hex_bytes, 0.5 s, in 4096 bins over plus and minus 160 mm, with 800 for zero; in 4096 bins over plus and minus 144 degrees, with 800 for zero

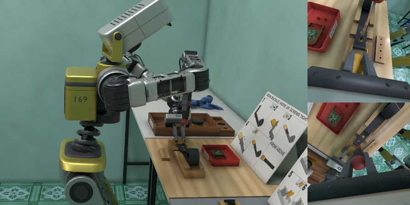R 169 510 1839, 0 100 0, -44 0 -90, 28. L 159 675 1898, 13 64 -76, -99 0 -16, 22. Base. Camera 1528, 2 26 97, 100 -6 0

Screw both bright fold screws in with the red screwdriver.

7FD8048017FD7FEB47D57800800800800800800CD8800800800
